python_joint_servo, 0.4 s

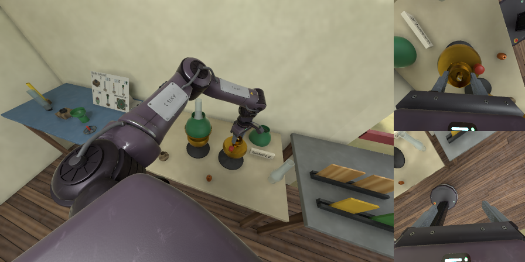R joints 3 130 20 122 -84 46 131, 353 -331 518, 0 0 -100, 0 -100 0, 110. L joints 98 21 -129 63 -60 23 -145, 604 210 215, 0 0 -100, -98 19 0, 52. Torso joints 846. Base. Head 44 48. Camera 110 54 797, 48 47 -74, 69 -72 0
right.servo_j([0.054, 2.274, 0.356, 2.132, -1.461, 0.796, 2.291])
right.gripper.move(0.110)
left.servo_j([1.717, 0.360, -2.256, 1.098, -1.043, 0.397, -2.537])
left.gripper.move(0.052)
torso.move(0.846)
base.move(0.000, 0.000, 0.000)
head.move(0.765, 0.835)

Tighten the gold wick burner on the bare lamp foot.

left.servo_j([1.720, 0.357, -2.260, 1.096, -1.042, 0.401, -2.549])
left.gripper.move(0.067)
